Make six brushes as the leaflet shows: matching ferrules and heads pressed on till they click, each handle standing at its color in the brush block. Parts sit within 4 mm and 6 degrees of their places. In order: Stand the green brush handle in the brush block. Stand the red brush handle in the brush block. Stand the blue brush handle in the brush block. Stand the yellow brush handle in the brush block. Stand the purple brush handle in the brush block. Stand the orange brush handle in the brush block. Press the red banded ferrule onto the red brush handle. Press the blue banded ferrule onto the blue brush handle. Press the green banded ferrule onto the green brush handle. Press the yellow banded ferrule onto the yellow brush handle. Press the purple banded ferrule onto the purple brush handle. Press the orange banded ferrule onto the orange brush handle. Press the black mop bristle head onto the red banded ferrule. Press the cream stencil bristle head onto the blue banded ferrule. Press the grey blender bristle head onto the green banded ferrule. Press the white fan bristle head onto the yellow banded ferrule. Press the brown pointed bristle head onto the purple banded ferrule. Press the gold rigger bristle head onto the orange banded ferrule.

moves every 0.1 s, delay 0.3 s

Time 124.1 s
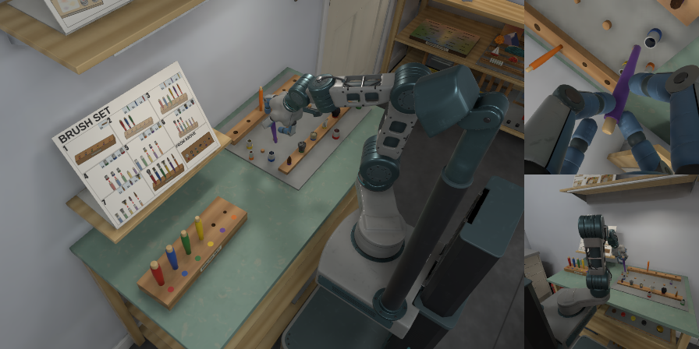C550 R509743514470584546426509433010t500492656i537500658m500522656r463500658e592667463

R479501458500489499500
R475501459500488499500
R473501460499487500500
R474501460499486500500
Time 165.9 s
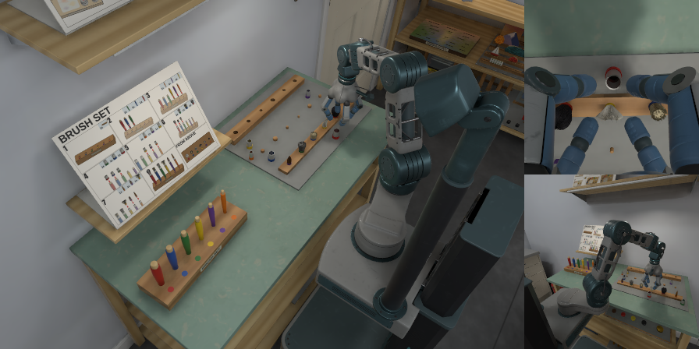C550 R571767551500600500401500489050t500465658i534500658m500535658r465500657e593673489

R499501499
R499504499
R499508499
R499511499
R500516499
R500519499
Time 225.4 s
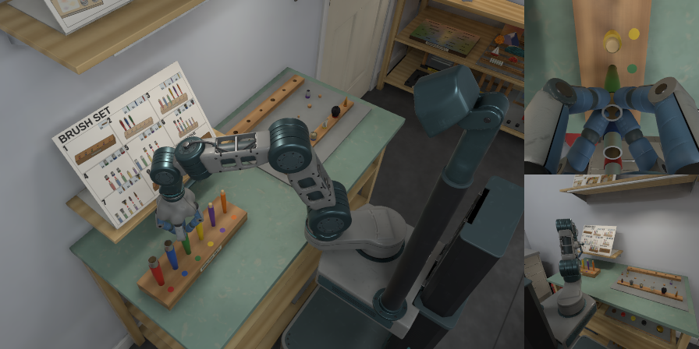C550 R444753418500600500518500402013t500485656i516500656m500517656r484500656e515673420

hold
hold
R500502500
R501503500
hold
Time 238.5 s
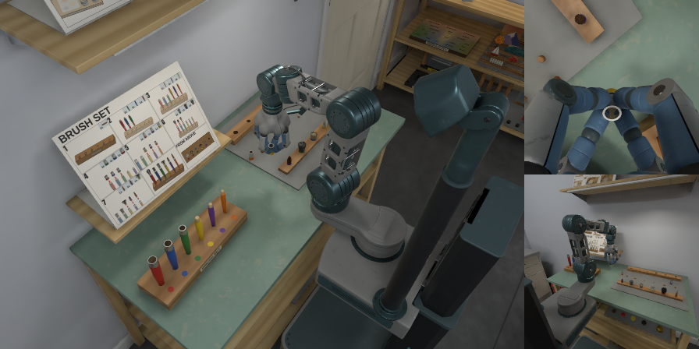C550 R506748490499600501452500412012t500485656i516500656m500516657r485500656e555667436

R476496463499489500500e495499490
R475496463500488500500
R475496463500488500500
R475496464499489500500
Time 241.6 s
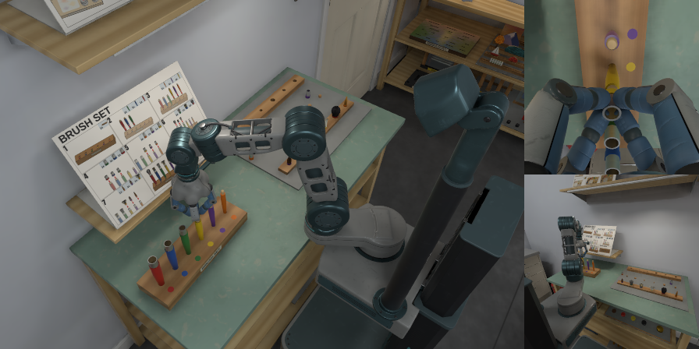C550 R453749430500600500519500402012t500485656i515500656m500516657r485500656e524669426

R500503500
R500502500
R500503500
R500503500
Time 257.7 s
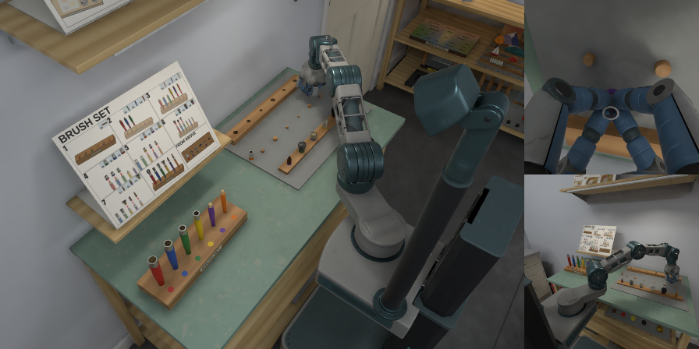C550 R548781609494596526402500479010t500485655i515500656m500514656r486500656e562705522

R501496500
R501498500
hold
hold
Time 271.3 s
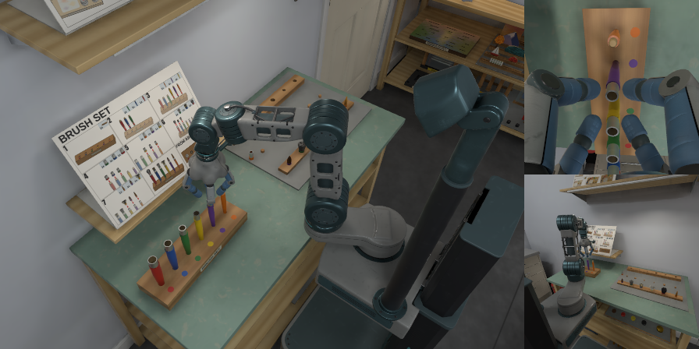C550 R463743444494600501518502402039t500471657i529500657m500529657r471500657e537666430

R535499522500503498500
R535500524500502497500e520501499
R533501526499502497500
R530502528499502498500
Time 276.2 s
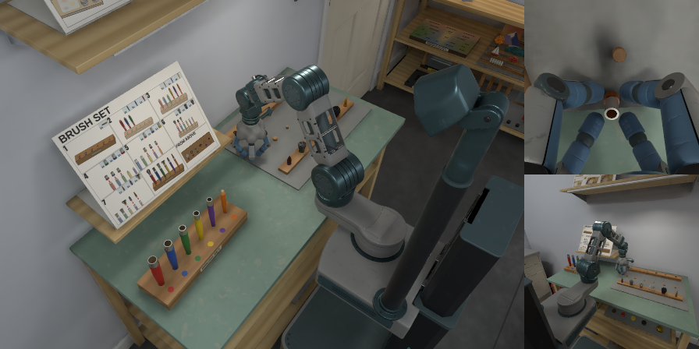C550 R490786523500600500505500400022t500480657i521500657m500521657r479500657e528678478

Rm500497501
Rt500504498i495500497m500494497r506500497
Rt500512491i481500487m500479486r520500487
Rt500518487i472500480m500470478r529500479
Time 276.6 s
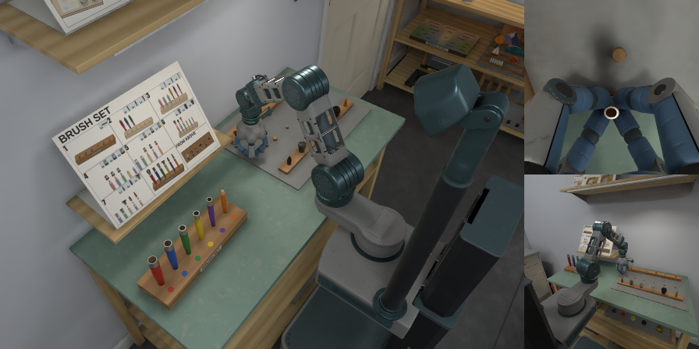C550 R490786523500600500505500400012t500485657i515500656m500516657r484500657e528678478

Rt500519488i472500481m500471479r528500480
Rt500519488i472500480m500470478r529500479
Ri471500479
hold
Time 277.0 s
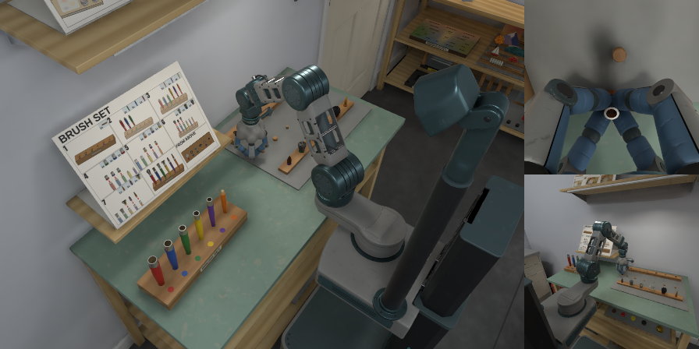C550 R490786523500600500505500400008t500487655i513500655m500514656r486500655e528678478

Ri471500480
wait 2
R499496500
R499491500
R500484500
R502478499
R509473493
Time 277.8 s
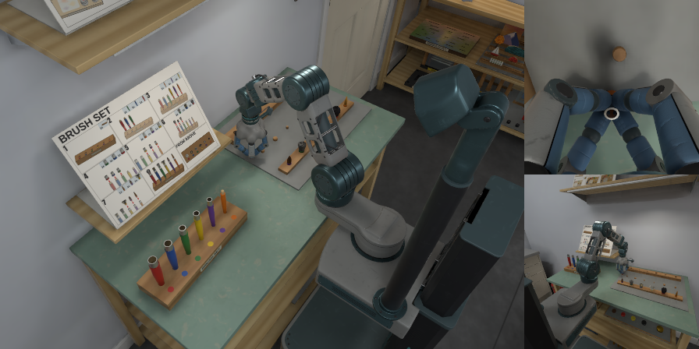C550 R489784523500600500505500400008t500487655i513500655m500514656r486500655e528678478

R517472487
R524473481
R527474477499499500500e524486469
R524475474499498499500
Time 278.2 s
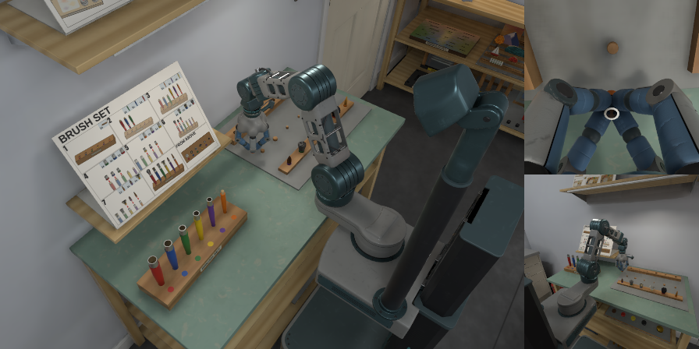C550 R493774520499600501505501400008t500487655i513500655m500514656r486500655e534673472

R518475471
R511476468499498499500
R506476466499497499500
R502476463
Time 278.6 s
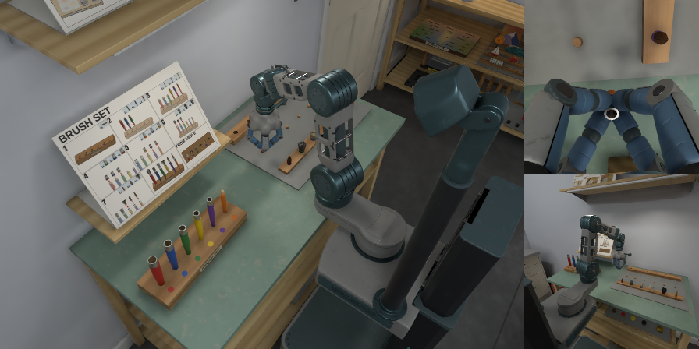C550 R503763509499600501507501400008t500487655i513500655m500514656r486500655e545667458

R499477462500498500500
R493479463499497500500
R486482463499497499500t500518489m500469477r529500479
R479486465499498499500
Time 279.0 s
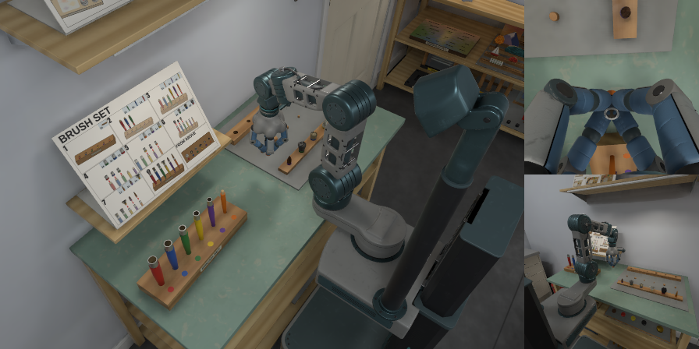C550 R505752494499600501510501401008t500487655i513500655m500514656r486500655e553666444

R475488466499498500500
R473489466499498500500
R472489466500498500500
R471490466500498500500
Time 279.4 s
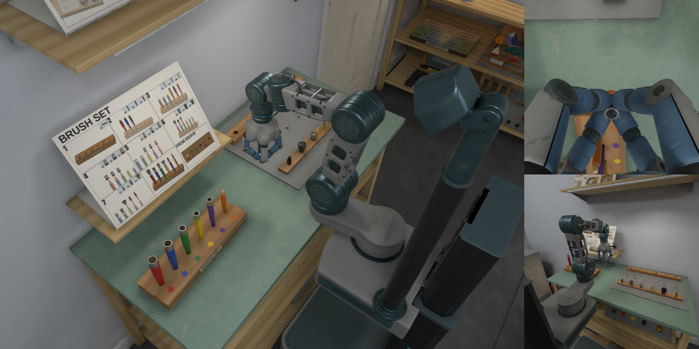C550 R497746479499600500514501401008t500487655i513500655m500514656r486500655e554667437

R470491468499498500500e483498493
R467494473499498500500
R465497477
R469502482500499500500
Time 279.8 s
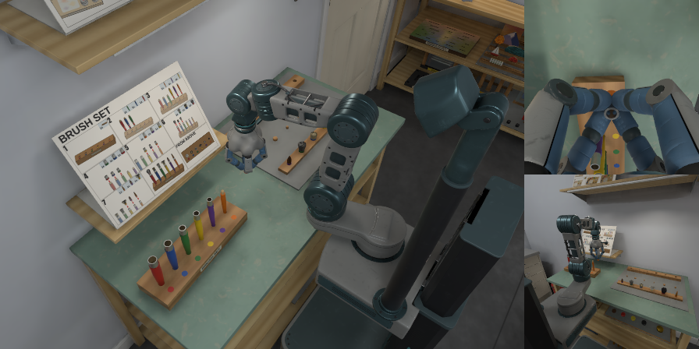C550 R485741465500600500517500401008t500487655i513500655m500514656r486500655e549666434

R476507487
R485514493500499501500
R493517498
R497514500
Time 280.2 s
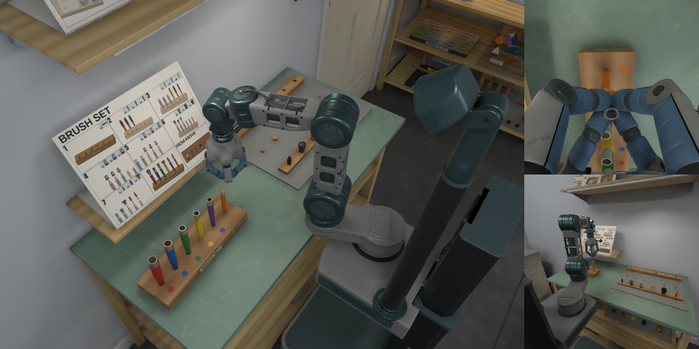C550 R472742456501600500518500402008t500487655i513500655m500513656r486500655e539666434

R499509501
hold
R500501501
R500500500
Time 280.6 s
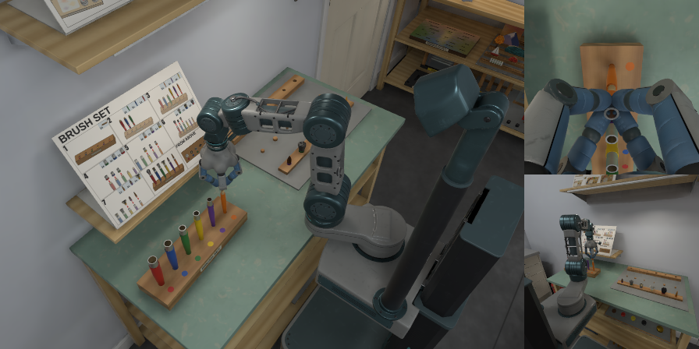C550 R470748456500600500519500402008t500487655i513500655m500513656r486500655e537667434

hold
hold
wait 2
R500502500t500517490m500469476
R500503499
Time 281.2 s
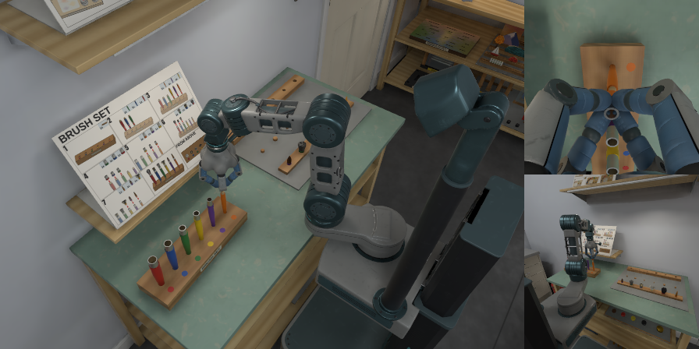C550 R470748456500600500519500402008t500487655i513500655m500513656r486500655e537667434

R501503499
R501502500
R500502500
R500502500
R500503500
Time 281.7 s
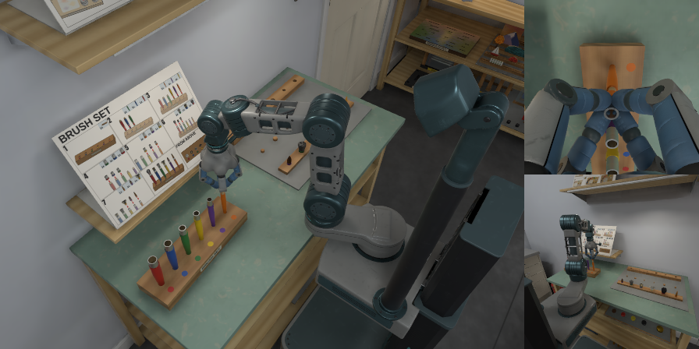C550 R470749455500600500519500402008t500487655i513500655m500513655r486500655e537667434

R500503500
R500503501
R500503501
R500503500
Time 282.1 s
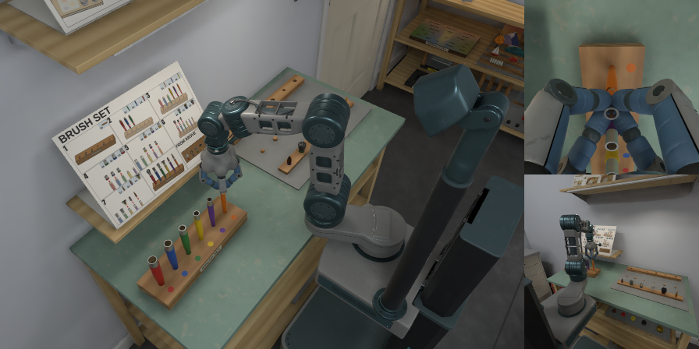C550 R470750455500600500519500402008t500487655i513500655m500513655r486500655e536667434

R501502500
R501501499
hold
R500500500
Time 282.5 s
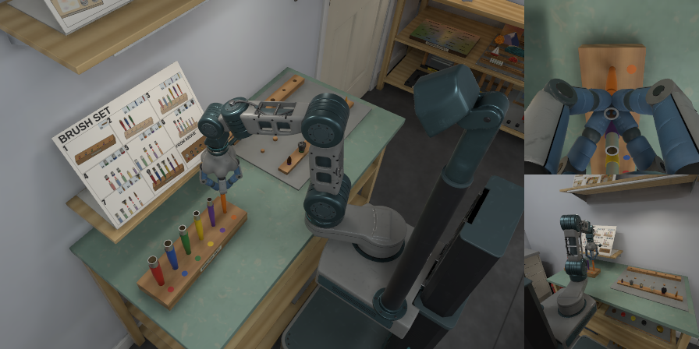C550 R470752456500600500519500402008t500487655i513500655m500513655r486500655e536667434

hold
hold
R500502500i472500480r530500478
R500504500
R500504500
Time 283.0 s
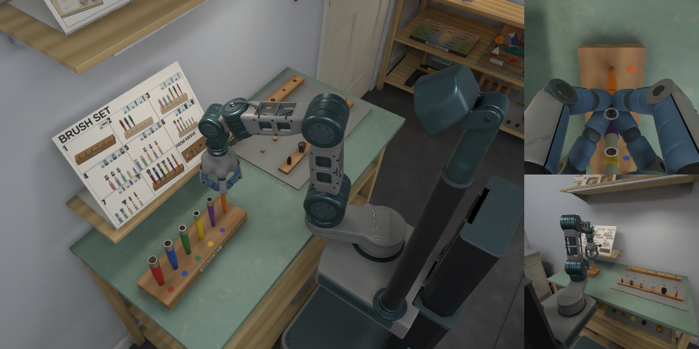C550 R470752456500600500519500402008t500487655i513500655m500513655r486500655e536667434

R500503500
R500503500
R500504500
R500505500
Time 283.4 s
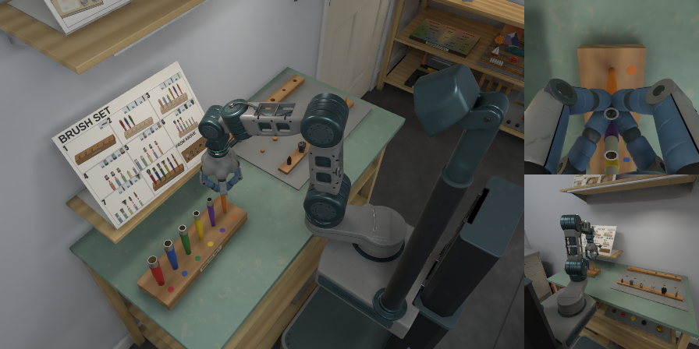C550 R470753456500600500519500402008t500487655i513500655m500513655r486500655e536667434

R500505500
R500506500
hold
hold
hold
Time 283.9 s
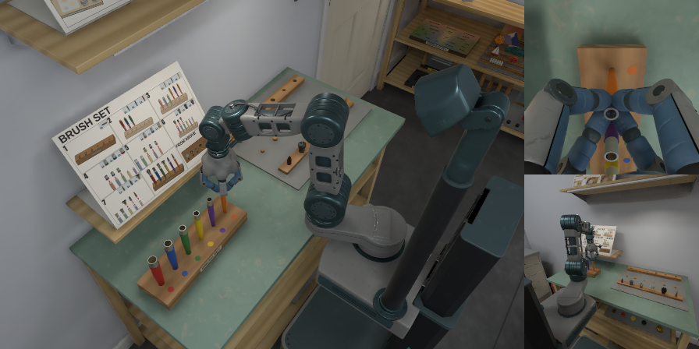C550 R470754455499600500519501402007t500486655i513500655m500513655r487500655e536667435

hold
R500504500
R500502500
R500500500
R500498500
R500497500
R500497500
hold
R500499500
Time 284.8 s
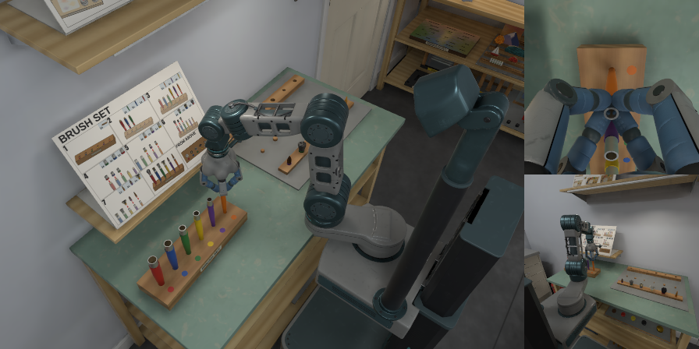C550 R470753455500600500519500402008t500486655i513500655m500513655r486500655e536667435

hold
hold
R500502500
R500504500
hold
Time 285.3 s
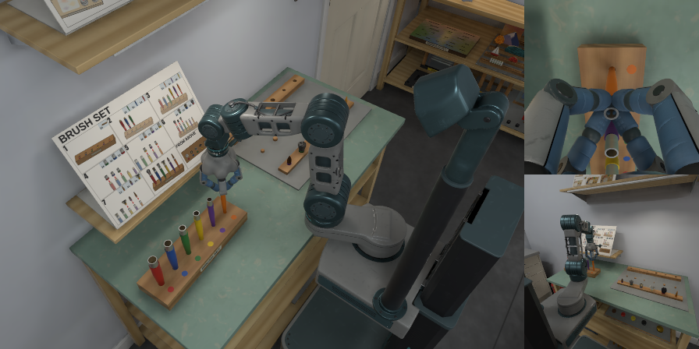C550 R470752455499600500519500402008t500486655i513500655m500513655r486500655e536667434

hold
hold
Rt500509496i485499491m500483490r516499490
Rt500501500i499500500m500500499r500500499
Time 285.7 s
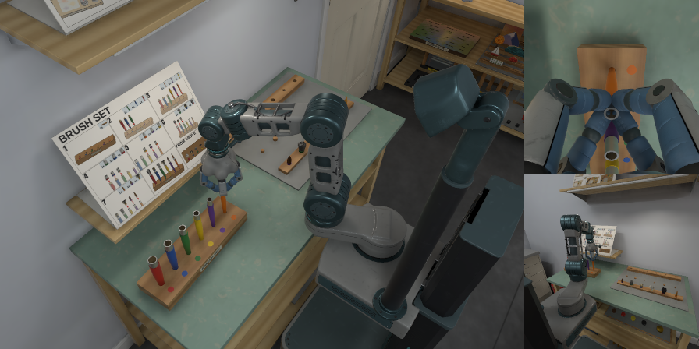C550 R470753455499600500519500402010t500486656i514500655m500515656r485500655e536667435

Rt500498500i502500500m500502500r498500500
Rt500496500i504500500m500504500r496500500
Rt500488500i512500500m500511500r489500500
Rt500475501i525500501m500524501r476500501
Rt500480502i521500502m500520502r480500502
Rt500488501
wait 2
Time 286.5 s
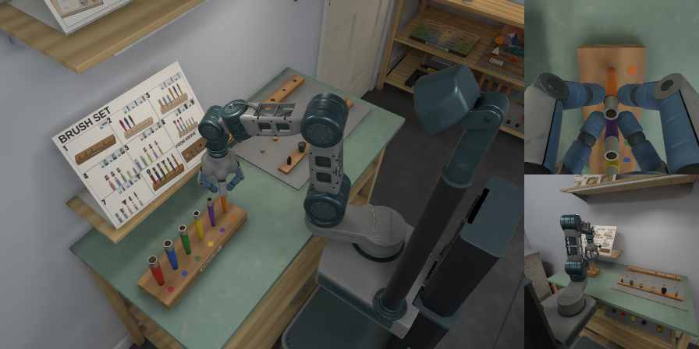C550 R470754455500600500519500402043t500468657i530500656m500530656r470500656e536667435

Rm500501500
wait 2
R500498500
R501496500
R501493500
R500490500
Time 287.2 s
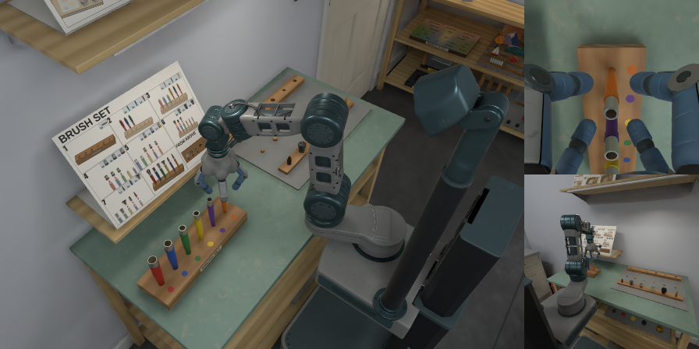C550 R470753455500600500519500402058t500461657i539500657m500538657r462500657e536667435

R500488500
R500489500
R501491500
R500493501
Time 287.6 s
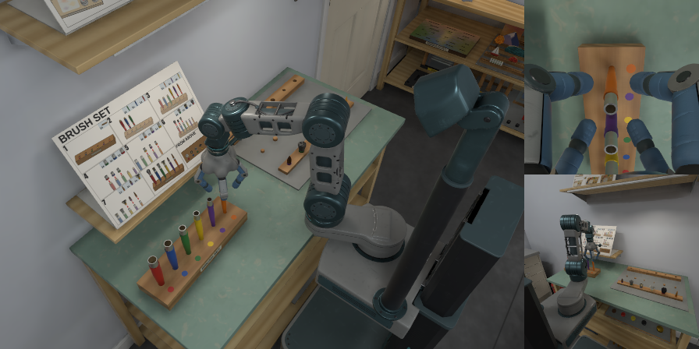C550 R470750455499600500519500402058t500461657i539500657m500539657r462500657e537667434

R500496501
R500498501
R500499500
hold
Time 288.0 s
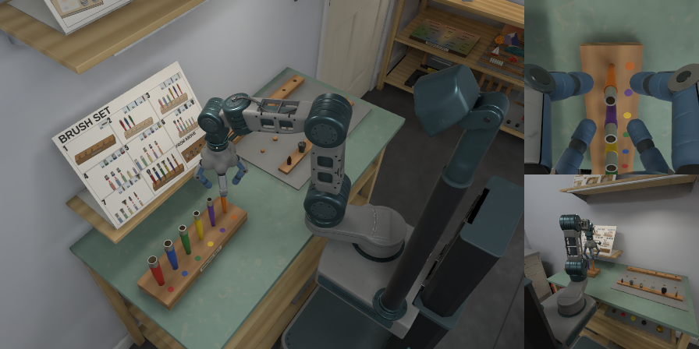C550 R470746456499600500519500402058t500461657i539500657m500539657r462500657e538666434

hold
R503500502500501500500
R507500505500502500500
R514498510500505500500
R520497516500507500500
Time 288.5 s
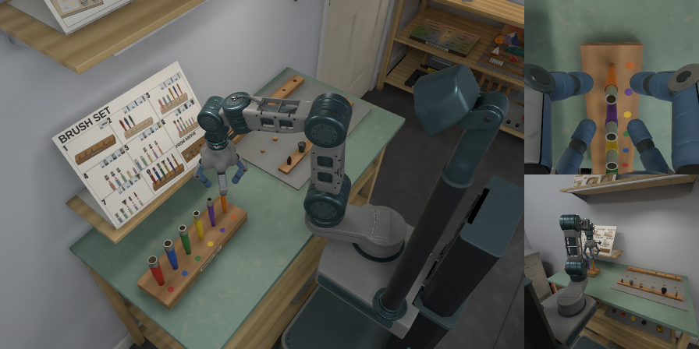C550 R470746456500600500519500402058t500461657i539500657m500539657r462500657e538666434

R527496522500509500500e517500498
R532495526500511500500
R533496527500513499500
R532498529500513499500
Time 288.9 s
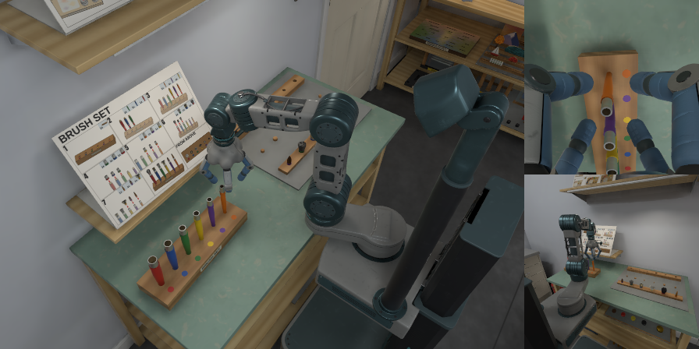C550 R477745461499600500511500401058t500461657i539500657m500539657r462500657e544666434

R530500530500513499500
R529502531500513500500
R528505533500514500500
R528507534500514500500
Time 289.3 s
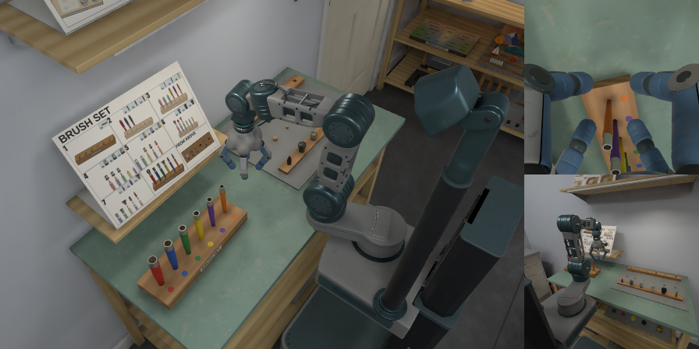C550 R490744473499600500492500400058t500461657i539500657m500539657r462500657e551666435

R527507534500514499500
R527505534500514499500
R527505535500514500500e498499512
R527505536500514500500
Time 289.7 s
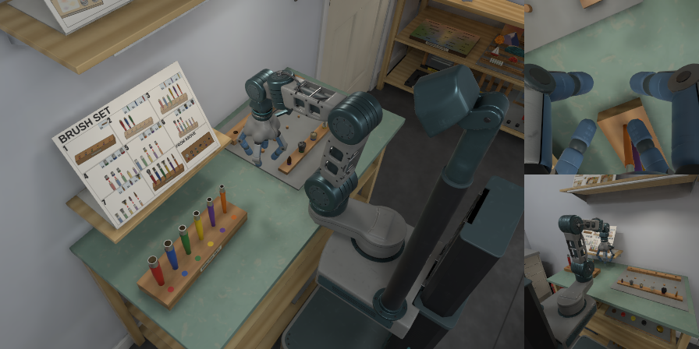C550 R502746487499600500472500404058t500461657i539500657m500539657r462500657e553667438

R527505534501513500500
R527505534501514500500
R527505533500514500500
R527506533500514499500
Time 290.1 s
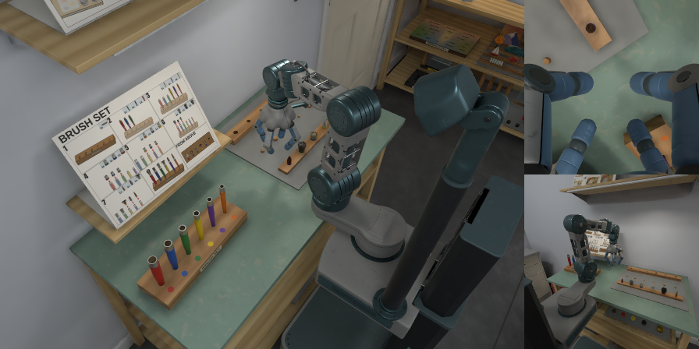C550 R514748502499600499453499412058t500461657i539500657m500539657r462500657e553666445

R527506534501514499500
R527506535501513500500
R526505535501513500500
R527505535500514500500
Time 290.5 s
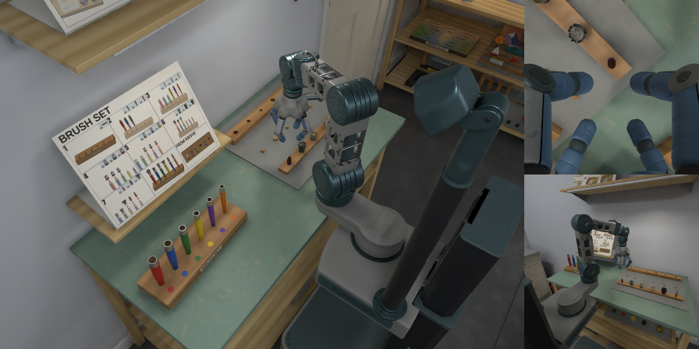C550 R525751517500600499435499424058t500461657i539500657m500539657r462500657e553666454

R527505534500514500500
R527505534500514500500
R527505535501514500500
R527505535501514500500
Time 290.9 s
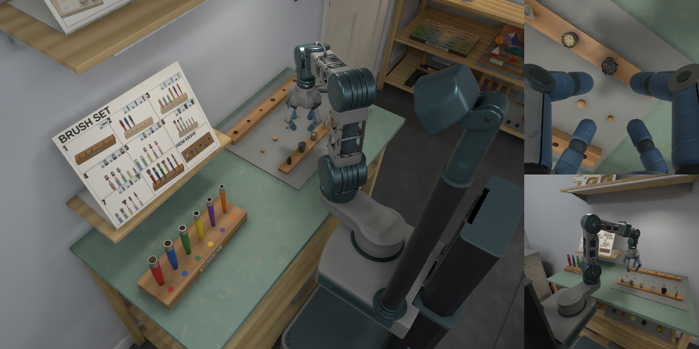C550 R537753532500600499421499438058t500461657i539500657m500539657r462500657e555667467

R527505535501514500500
R527505534500514500500
R527506534500513500500
R527507534501513500500
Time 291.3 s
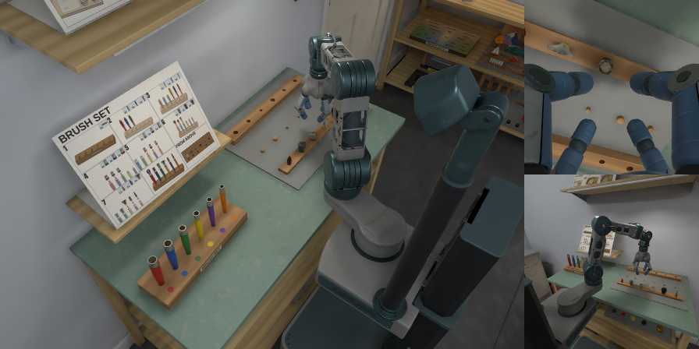C550 R548755547500600500410499456058t500461657i539500657m500539657r462500657e559670480

R527507533501514500500
R525508532501513500500
R522513529501509500500
R519517524501505500500
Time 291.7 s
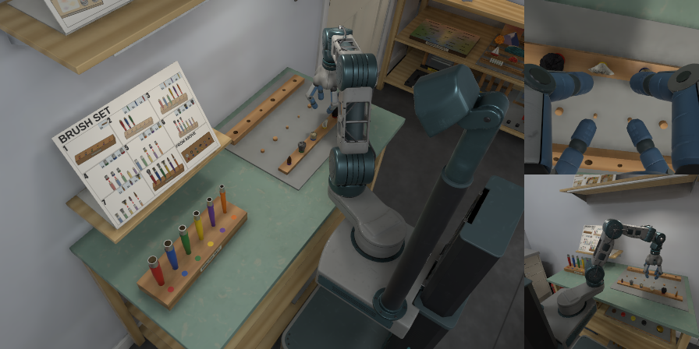C550 R560758562499600499403499475058t500461657i539500657m500539657r462500657e564676494

R515517519
R512516514
R508512509
R505507505
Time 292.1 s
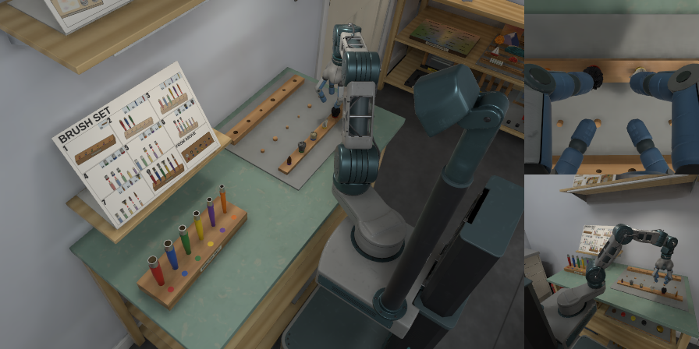C550 R569764573499600500401499487058t500461657i539500657m500539657r462500657e569682504

R502503502
hold
hold
hold
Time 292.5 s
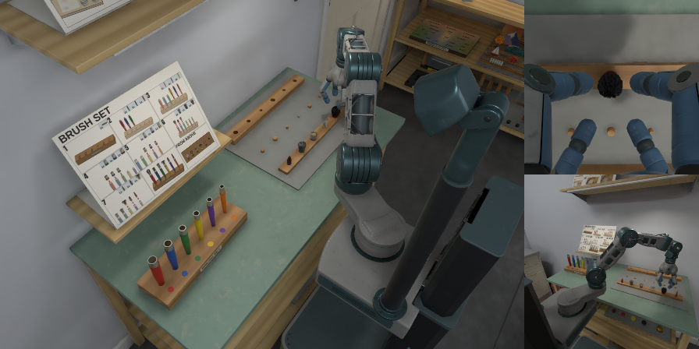C550 R572768577499600500401499487058t500461657i539500657m500539657r462500657e570684507

R500501500
R500503500
R500507500
R500511500
R500515500
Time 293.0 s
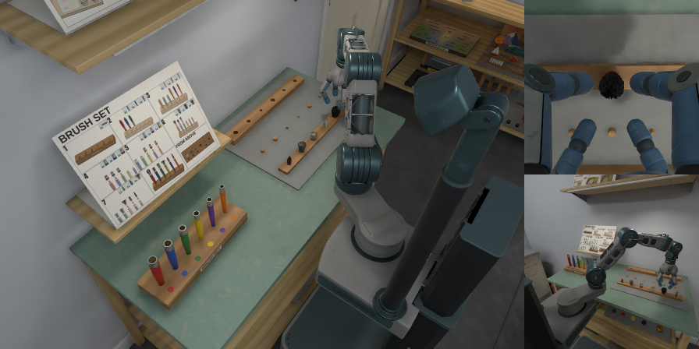C550 R572769577499600500401499487058t500461657i539500657m500539657r462500657e570684507

R500517500
R500517500
R500515500
R501513499
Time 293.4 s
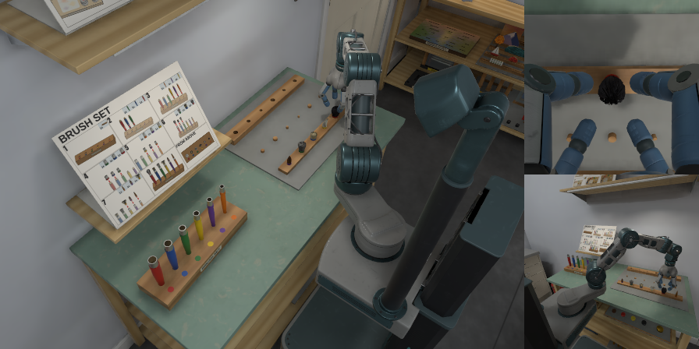C550 R572774577499600500401499487058t500461657i539500657m500539657r462500657e570686509

R501510499
R501507499
R500504500
R500502501
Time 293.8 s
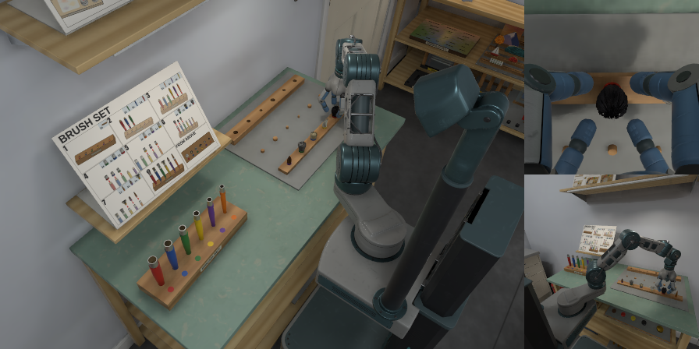C550 R572780577499600500401499487058t500461657i539500657m500539657r462500657e570688510

hold
R500500500
hold
Rt500505500i495500500m500494500r505500500
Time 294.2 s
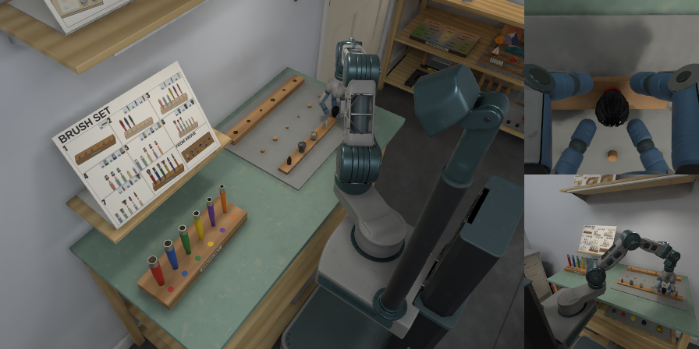C550 R572782577499600500401499487058t500461657i539500657m500539657r462500657e570688511

Rt500511500i489500500m500488500r512500500
Rt500511500i489500500
Rt500512500i489500500m500488500r512500500
Rt500502500i498500500m500499500r501500500
Rt500507497i489500496m500489495r511500495
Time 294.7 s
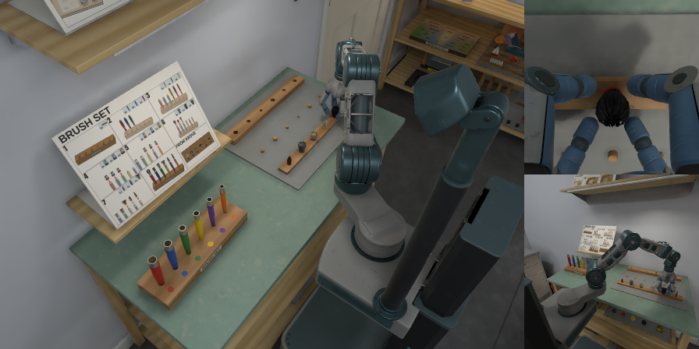C550 R572782577499600500401499487040t500470657i531500657m500530657r470500657e570688511

Rt500515492i477500488m500475486r524500487
Rt500523487i466500479m500464478r535500478
Ri467500480r533500480
Rt500521489
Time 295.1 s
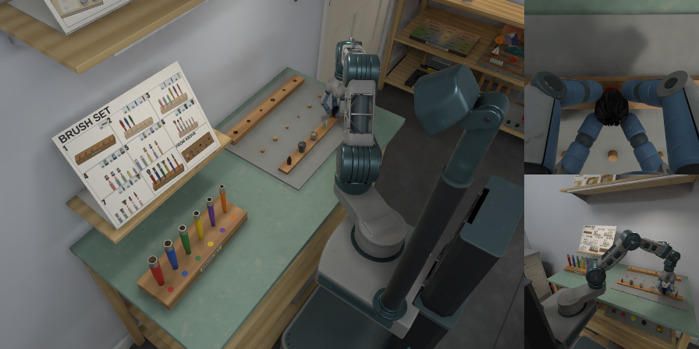C550 R572782577499600500401499487032t500475656i526500657m500526657r475500656e570688511

Rt500515493i475500487m500473486r525500487
Rt500513494i478500489m500475488r523500489
hold
Rm500475487
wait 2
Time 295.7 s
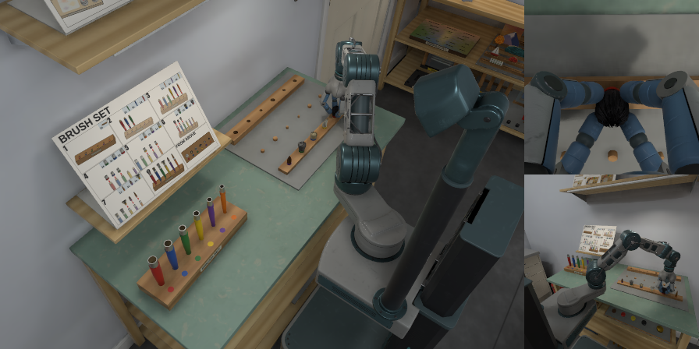C550 R572782577499600500401499487031t500476656i525500656m500525657r475500656e570688511

R500497500
R500492500
R500484500
R500476500
R499467498e496492491
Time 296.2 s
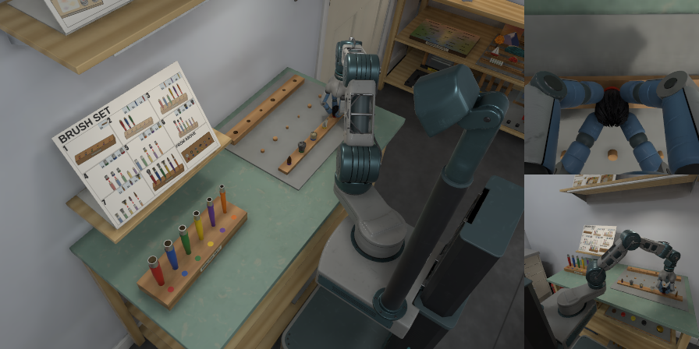C550 R572780577499600500401499487031t500475656i525500656m500525657r475500656e570687510

R497462495
R493464489500497500500t500515493i476500487m500473485r525500486
R490471483499494500500t500517492i472500485m500470483r528500484
R484479474499492500500t500519490i469500482m500467480r531500481
